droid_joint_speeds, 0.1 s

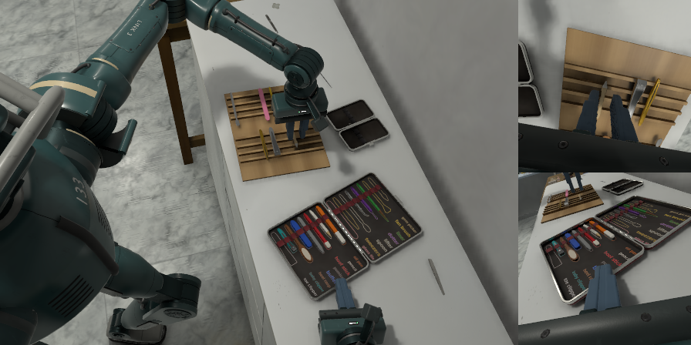R joints 62 7 -70 47 -53 64 -88, 536 100 818, -19 90 -39, 98 21 1, 0. L joints 110 79 -119 103 92 -79 -47, 406 434 841, 0 0 -100, -94 -34 0, 17. Torso joints 311. Base. Camera 422 -244 1747, -8 52 -85, 99 16 1

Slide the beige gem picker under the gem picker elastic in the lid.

[0.00, 0.01, 0.00, 0.01, 0.00, 0.00, 0.00, 1.00, 0.34, -0.04, -0.42, 0.00, 0.06, 0.09, -0.01, 0.85, -0.001, 0.000, 0.000, 0.00]
